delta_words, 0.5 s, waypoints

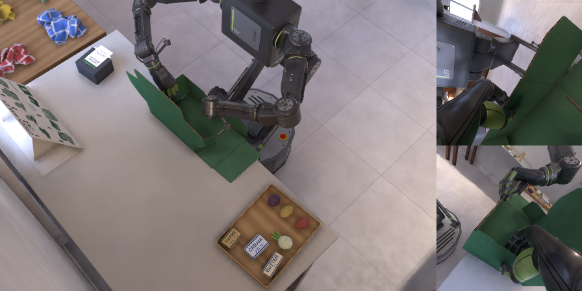R -187 1659 1223, 2 100 -2, 71 -2 -70, 28, tips 15 27 124, 21 71 125, 4 67 126, -12 67 121, -28 68 109. L 3 1654 1157, -35 86 36, -70 1 -71, 0, tips 15 -42 124, 21 -53 125, 4 -54 126, -12 -54 121, -28 -49 109. Base. Camera 2506, 1 87 50, 100 -1 0

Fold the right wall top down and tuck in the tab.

R right 3 down 17 near 5 tipaway 0 close 28t506543479i499476492m500488494r500493498l500498500 L right 0 tipaway 0t507460474i498525486m501513493r501508496l500500500 B500500500
